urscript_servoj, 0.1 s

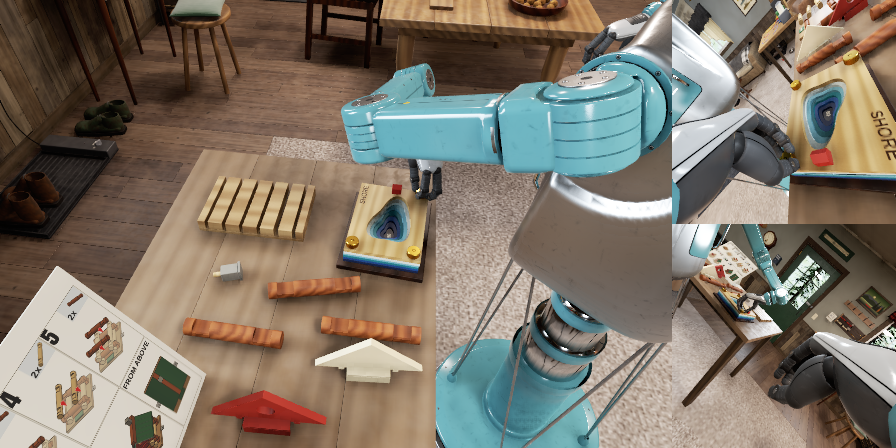R joints -34 64 39 103 123 -69 -73, 340 -413 203, 16 30 -94, 47 81 34, 12, tips 16 33 125, 21 60 126, 4 60 125. L joints 70 18 -90 78 95 -103 -131, 369 117 70, 0 0 -100, 97 -26 0, 10, tips 19 -36 123, 23 -59 124, 4 -65 125. Torso joints 359. Base. Camera -130 717 748, 55 -42 -72, -60 -80 1
servoj([-0.5883, 1.1116, 0.6760, 1.8015, 2.1480, -1.2124, -1.2781]) # right
rq_move(224) # right
set_thumb([0.016, 0.033, 0.125]) # right
set_index([0.021, 0.060, 0.126]) # right
set_middle([0.004, 0.060, 0.125]) # right
servoj([1.2164, 0.3067, -1.5644, 1.3676, 1.6559, -1.8039, -2.2933]) # left
rq_move(227) # left
set_thumb([0.019, -0.036, 0.123]) # left
set_index([0.023, -0.059, 0.124]) # left
set_middle([0.004, -0.065, 0.125]) # left
set_torso([0.359])
set_base([0.000, 0.000, 0.0000])

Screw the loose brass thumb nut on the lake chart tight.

servoj([-0.5875, 1.1112, 0.6742, 1.7986, 2.1489, -1.2133, -1.2812]) # right
rq_move(225) # right
set_thumb([0.016, 0.034, 0.124]) # right
set_index([0.021, 0.061, 0.126]) # right
set_middle([0.004, 0.060, 0.126]) # right
servoj([1.2164, 0.3350, -1.5543, 1.3752, 1.7038, -1.7510, -2.1903]) # left
set_index([0.023, -0.060, 0.124]) # left
set_middle([0.004, -0.066, 0.125]) # left
set_base([0.000, 0.000, -0.0001])
